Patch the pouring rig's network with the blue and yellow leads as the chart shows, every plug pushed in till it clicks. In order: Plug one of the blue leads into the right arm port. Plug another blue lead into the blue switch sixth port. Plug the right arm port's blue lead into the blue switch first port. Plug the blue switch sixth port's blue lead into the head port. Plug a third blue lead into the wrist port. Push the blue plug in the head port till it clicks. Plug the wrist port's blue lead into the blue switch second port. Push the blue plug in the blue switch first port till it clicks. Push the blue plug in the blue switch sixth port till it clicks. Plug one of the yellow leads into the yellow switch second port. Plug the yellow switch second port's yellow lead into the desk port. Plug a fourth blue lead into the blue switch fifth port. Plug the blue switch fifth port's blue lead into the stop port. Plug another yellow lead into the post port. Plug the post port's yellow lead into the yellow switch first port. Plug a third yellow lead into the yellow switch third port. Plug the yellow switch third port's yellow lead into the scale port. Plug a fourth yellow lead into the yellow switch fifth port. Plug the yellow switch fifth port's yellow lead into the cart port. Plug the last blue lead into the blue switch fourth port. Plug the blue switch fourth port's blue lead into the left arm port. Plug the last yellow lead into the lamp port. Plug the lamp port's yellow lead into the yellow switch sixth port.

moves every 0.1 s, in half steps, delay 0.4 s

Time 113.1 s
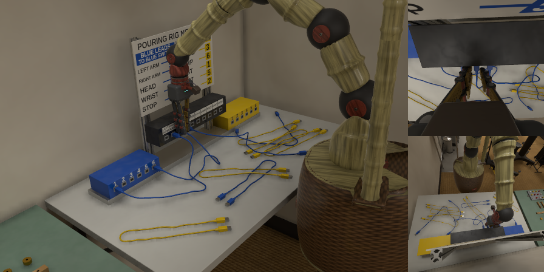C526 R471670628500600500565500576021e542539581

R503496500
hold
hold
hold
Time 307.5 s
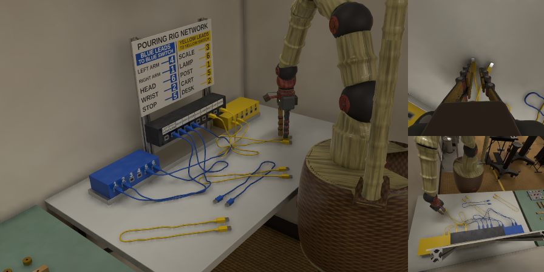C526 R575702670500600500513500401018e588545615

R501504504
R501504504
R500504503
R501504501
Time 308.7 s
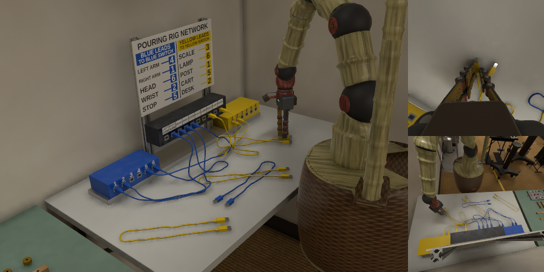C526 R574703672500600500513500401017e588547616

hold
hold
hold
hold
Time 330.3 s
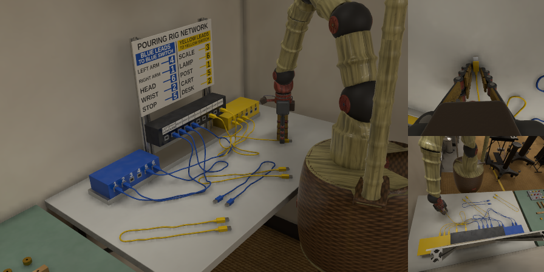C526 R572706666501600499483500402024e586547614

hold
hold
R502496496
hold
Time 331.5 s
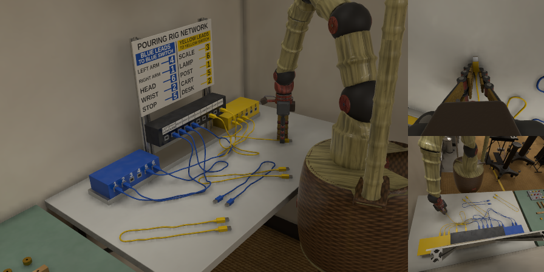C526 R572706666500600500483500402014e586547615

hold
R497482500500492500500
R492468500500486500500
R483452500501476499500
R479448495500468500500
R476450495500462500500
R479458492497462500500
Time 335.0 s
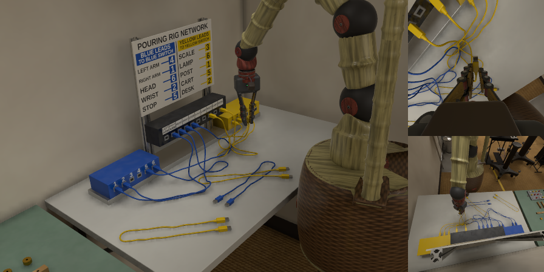C526 R532673644500600500598500519014e573527586

R447496479499462501500
R444496484499462501500
R439498497500464500500
R436500508500470500500
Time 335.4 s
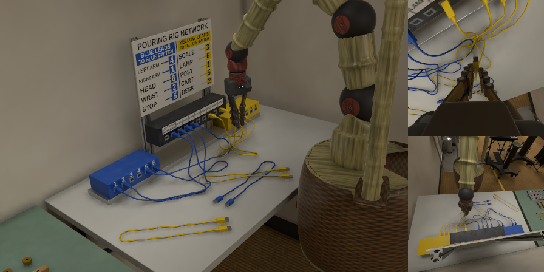C526 R522672639500600501589500545014e569527583

R434502518500476503500
R437502524500482503500
R443502527501488501500
R445498530501492501500
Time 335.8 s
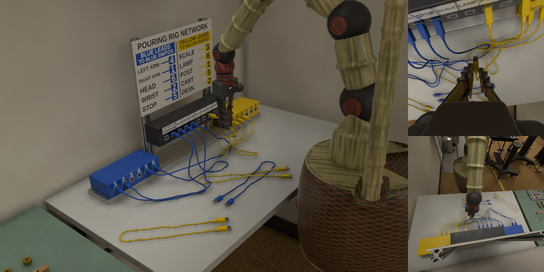C526 R510672637500600500574500567014e564529583

R458498526
R473496521
R488496511
hold
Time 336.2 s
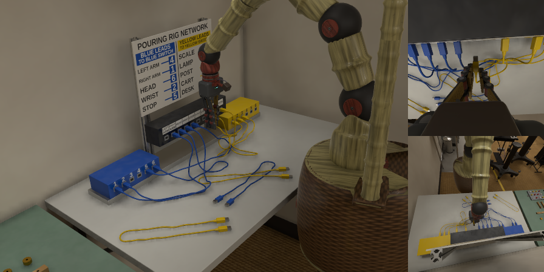C526 R497673642500600500566500575014e556534587

hold
hold
hold
hold
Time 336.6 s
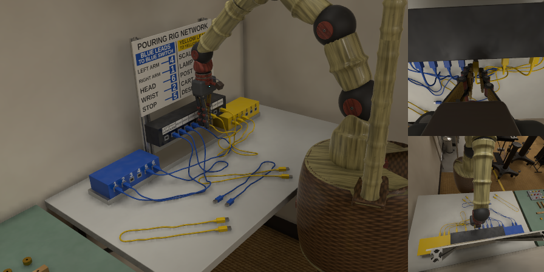C526 R492673646500600500565500576014e552538590

hold
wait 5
R500496500500498500500
R499496501500496500500
R499496501
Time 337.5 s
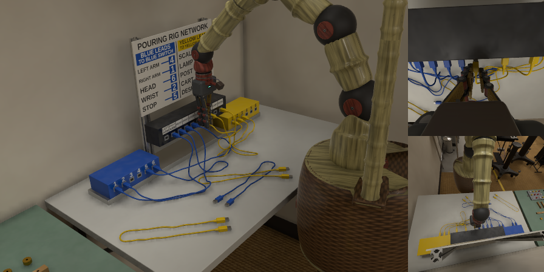C526 R492673646499600500565500576014e552538590

R499498501
R497496503
R497496503
R496496504
R496496504
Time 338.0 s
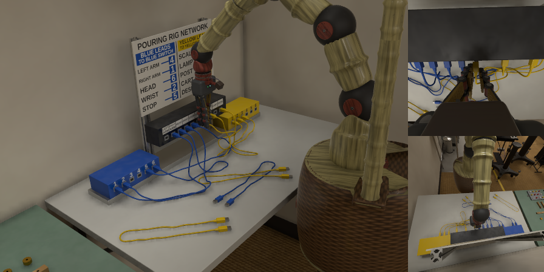C526 R491673646500600500564500577014e552538590

R496496504
R496496504
R496496504
hold
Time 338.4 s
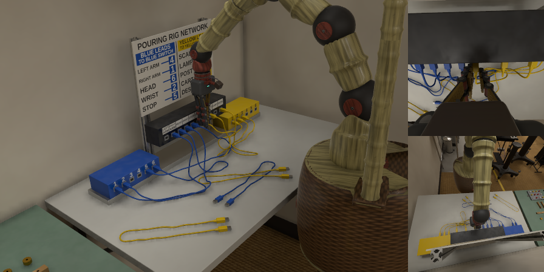C526 R491673647500600500564500577014e551539590

hold
hold
R496496504
R494496506
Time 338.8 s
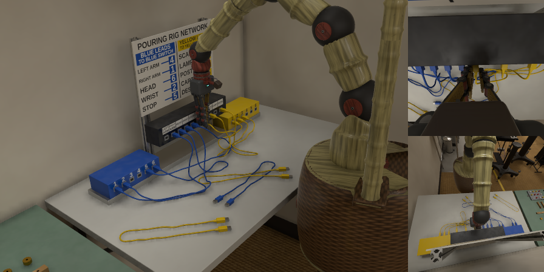C526 R490673648500600500564500577014e551539591

R490496507503500503500
R488498508
R486498511
R488498511503500503500
R487498512504500504500
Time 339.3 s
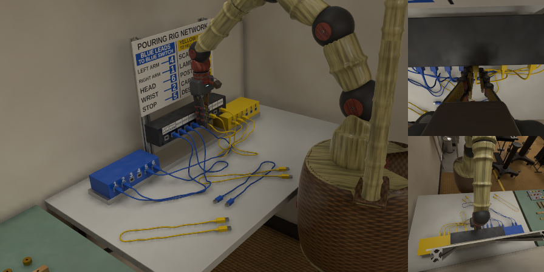C526 R490673648500600499564500577014e550540591

R486498514
hold
hold
R491496508
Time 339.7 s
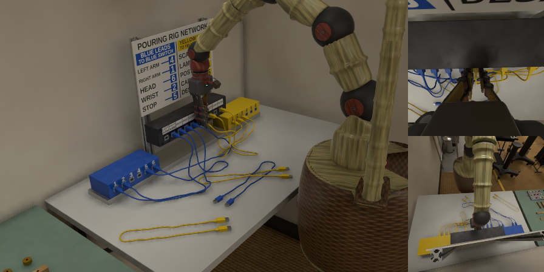C526 R489673649500600500564500577014e550541592

R497496503503500503500
R501496499
R506494494501500501500
R509494495
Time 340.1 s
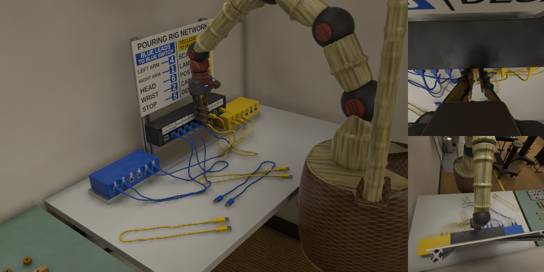C526 R489673649500600500564500577014e549541592

hold
hold
R503494497
R501494499500500500514
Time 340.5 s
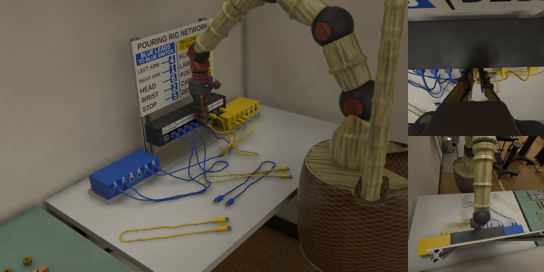C526 R489673649500600500564500577014e550540591

R500494500500500500507
hold
hold
hold
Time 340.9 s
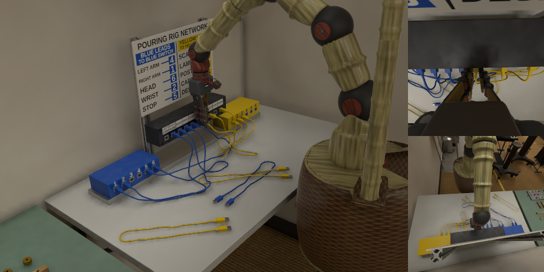C526 R489673649500600500564500577014e551539591

hold
hold
hold
hold
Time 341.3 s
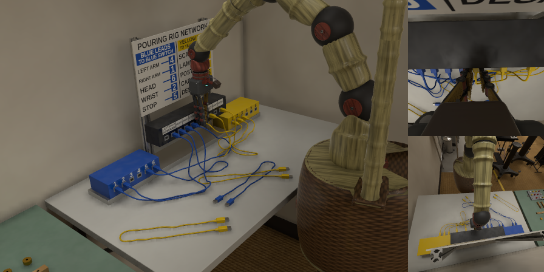C526 R489673649500600500564500577020e551540591

hold
R503476494
R509458492500502500503
R520460478500514500503
R535480461500528500496
R538492456500536500500
R534494457500540500495
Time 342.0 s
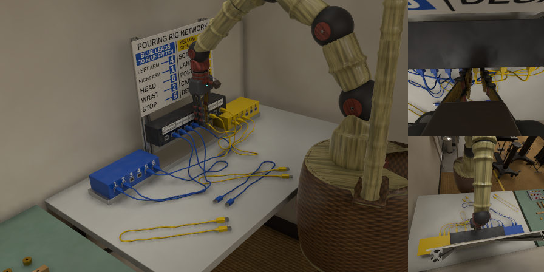C526 R489672649500600500564500577021e551539591

R529498461499540499500
R528500463499540499500
R526500467500540500500
R523498469500540500500
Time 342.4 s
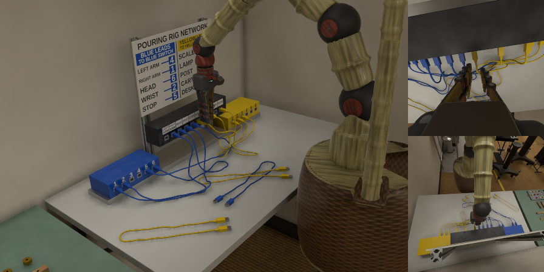C526 R495667643499600501575500566024e556533586

R521500472500540500500
R518504472500540500500
R516506474500540500500
R516508474497540500500
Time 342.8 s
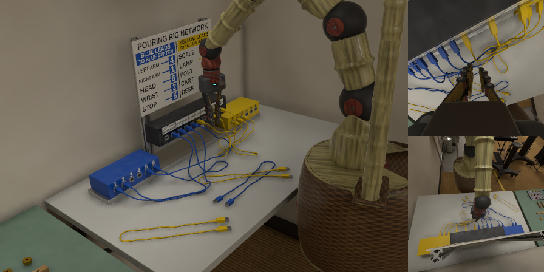C526 R500667636500600501591500542016e560529581

R515508475499538501500
R516512476500538500500
R516514476500540500500
R513514476500540500500
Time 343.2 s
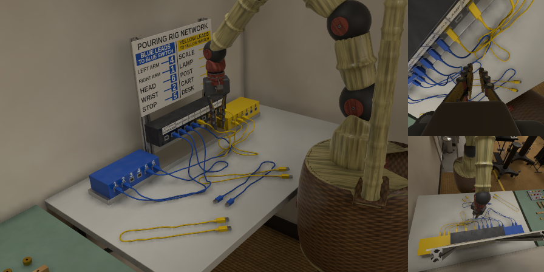C526 R504669630500600501599500514016e561528579

R513514476500540500500
R513514479500540500500
R515518478500540500500
R515520478500540500500
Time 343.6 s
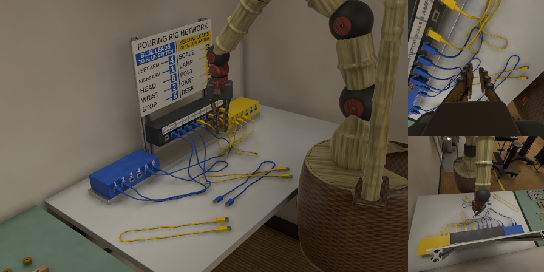C526 R507671626500600501599500486016e562527577

R515518478500540500500
R516516476500540500500
R518516475500540500500
R518518475500538500500
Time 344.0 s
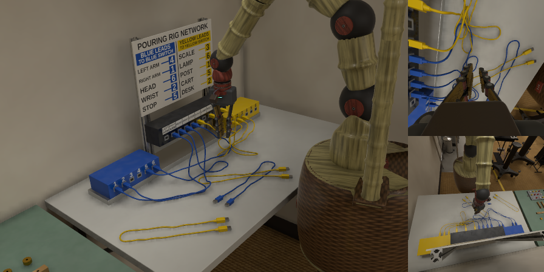C526 R510675621500600501591500459016e562527576

R519522474499538501500
R521526472499540501500
R521528472500540500500
R521530472500540500500
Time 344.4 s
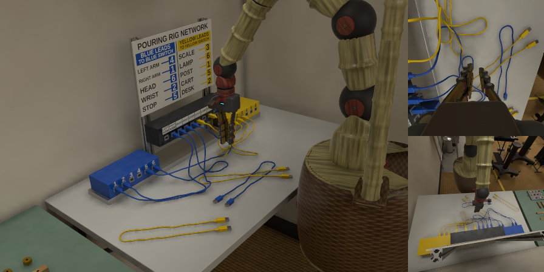C526 R513679617501600501576500435016e562528575

R521532472500540500500
R519532474500540500500
R520534475500540500500
R518534478501540501500
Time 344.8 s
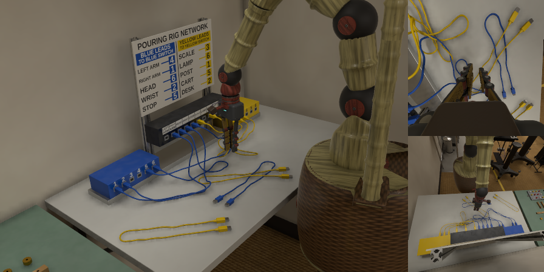C526 R516684612500600500558500418016e561529575

R516534482500540500500
R515532486500538500500
R512526492500530500500
R510518493500520500500
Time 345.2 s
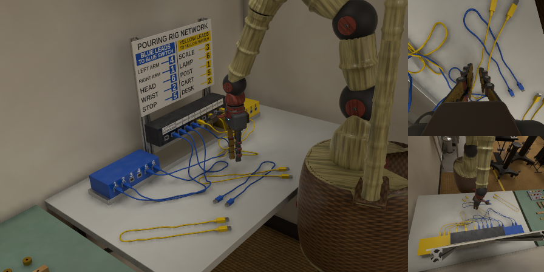C526 R520692606501600500529500404016e559532575

R506508497501512501500
hold
hold
hold
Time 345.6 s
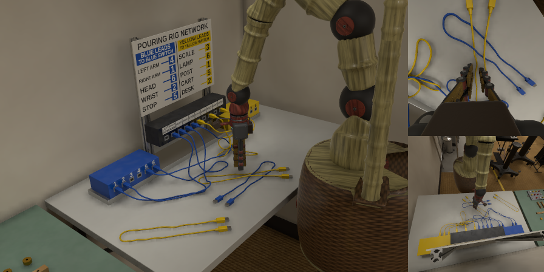C526 R523699603501600500503500400016e557535577

hold
hold
R501498501
hold
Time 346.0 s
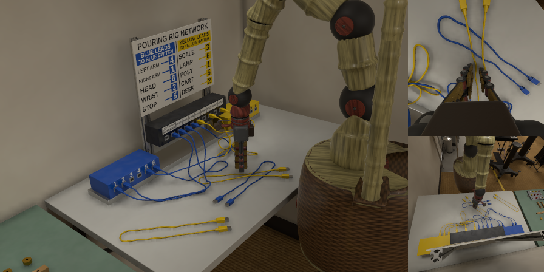C526 R524701603500600500498500400016e556536577

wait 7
R501500499
R501504499
R501510499
R500512500
R501512499
R501512499
R504510499
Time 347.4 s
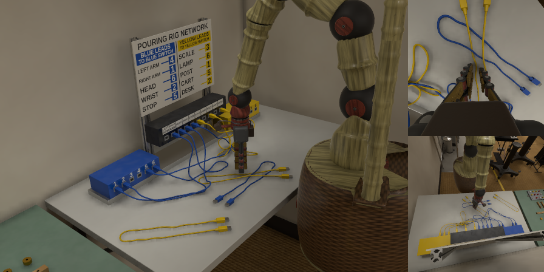C526 R524702603501600500498500400016e556536578

R503506500
hold
hold
R501498499500500500484
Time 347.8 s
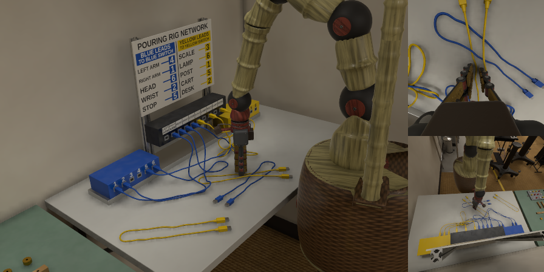C526 R523705603501600500498500400016e554539579

hold
hold
hold
hold
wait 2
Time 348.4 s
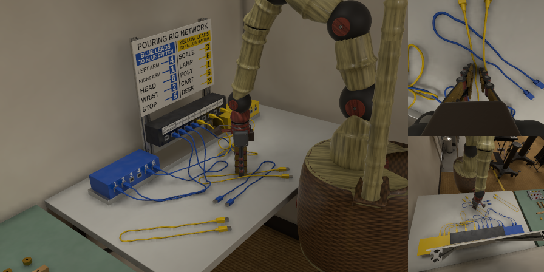C526 R524706603501600500498500400016e553540580

hold
hold
hold
hold
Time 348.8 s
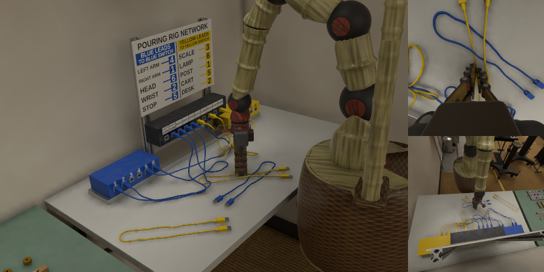C526 R524706603501600500498500400003e553540580

hold
hold
hold
hold
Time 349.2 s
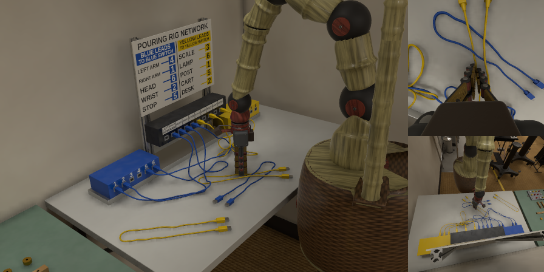C526 R524706603501600500498500400001e553540580

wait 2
R500492500
R500486500
R500478500
R501474499
R499472499
R497474500
